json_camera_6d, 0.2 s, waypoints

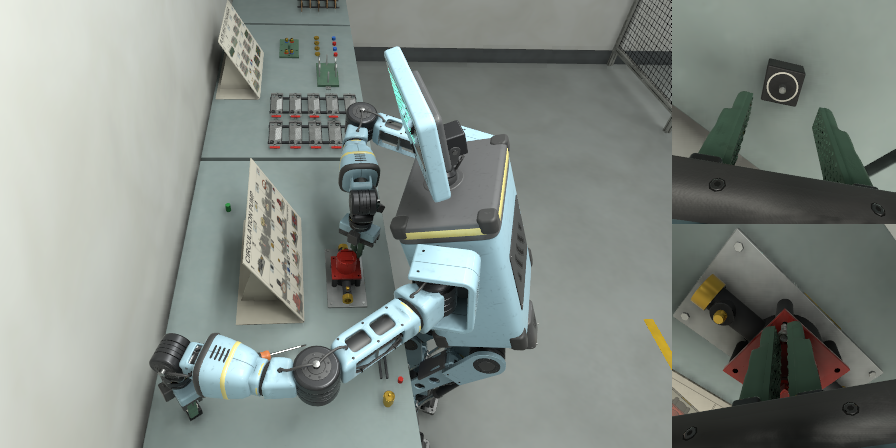R 63 85 1596, -5 70 71, 87 39 -32, 8. L -352 423 1251, -4 71 70, 61 57 -55, 50. Base. Camera 1260, 4 -71 -70
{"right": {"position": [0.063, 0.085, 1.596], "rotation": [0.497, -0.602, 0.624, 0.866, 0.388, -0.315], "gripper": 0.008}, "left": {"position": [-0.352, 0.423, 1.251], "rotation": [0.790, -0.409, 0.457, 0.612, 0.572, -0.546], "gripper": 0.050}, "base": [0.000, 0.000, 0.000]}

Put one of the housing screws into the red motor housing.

{"right": {"position": [0.063, 0.088, 1.599], "rotation": [0.498, -0.602, 0.624, 0.866, 0.389, -0.315], "gripper": 0.005}, "left": {"position": [-0.352, 0.422, 1.251], "rotation": [0.790, -0.409, 0.457, 0.612, 0.572, -0.546], "gripper": 0.050}, "base": [0.000, 0.000, 0.000]}
